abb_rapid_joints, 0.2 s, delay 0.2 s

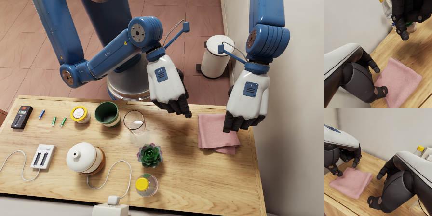R joints 25 20 -27 121 -3 -94 72, 749 -162 136, 34 26 -90, 79 -59 13, 38, tips 21 26 176, 22 107 178, 9 62 106, -14 57 94, -30 56 85. L joints 78 19 -87 70 84 -41 -12, 885 -81 100, 12 -6 -99, -49 87 -11, 29, tips 21 -32 177, 22 -101 178, 9 -62 106, -14 -57 94, -30 -56 85. Torso joints 376. Camera 916 -390 671, -36 25 -90, 65 76 -4
T_ROB_R: MoveAbsJ [24.7,19.7,-26.9,120.9,-2.8,-94.3,71.9], vmax, fine, tool0;
T_ROB_R: g_MoveTo 37.6;
T_ROB_R: Set_thumb [21.3,25.8,176.4];
T_ROB_R: Set_index [21.7,107.4,178.2];
T_ROB_R: Set_middle [8.9,62.0,105.6];
T_ROB_R: Set_ring [-13.9,57.0,94.3];
T_ROB_R: Set_little [-30.0,55.9,84.7];
T_ROB_L: MoveAbsJ [77.9,18.6,-87.3,70.3,83.6,-41.2,-12.1], vmax, fine, tool0;
T_ROB_L: g_MoveTo 28.7;
T_ROB_L: Set_thumb [21.1,-31.5,176.8];
T_ROB_L: Set_index [21.8,-101.0,177.9];
T_ROB_L: Set_middle [9.3,-62.0,105.6];
T_ROB_L: Set_ring [-13.8,-57.5,94.1];
T_ROB_L: Set_little [-30.3,-55.6,84.7];
Set_torso [375.8];

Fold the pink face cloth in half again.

T_ROB_R: MoveAbsJ [24.6,26.8,-20.2,125.3,13.1,-98.1,62.0], vmax, fine, tool0;
T_ROB_R: g_MoveTo 37.9;
T_ROB_R: Set_thumb [20.9,25.5,176.4];
T_ROB_R: Set_index [21.6,107.5,178.2];
T_ROB_R: Set_middle [8.8,61.3,105.2];
T_ROB_R: Set_ring [-14.0,57.1,93.6];
T_ROB_R: Set_little [-30.4,56.0,84.0];
T_ROB_L: MoveAbsJ [77.9,8.3,-88.0,59.1,87.4,-44.7,-32.7], vmax, fine, tool0;
T_ROB_L: g_MoveTo 28.4;
T_ROB_L: Set_thumb [21.3,-31.5,176.8];
T_ROB_L: Set_index [21.7,-101.1,177.9];
T_ROB_L: Set_middle [8.8,-61.3,105.1];
T_ROB_L: Set_ring [-13.9,-57.6,93.9];
T_ROB_L: Set_little [-29.8,-55.6,84.3];
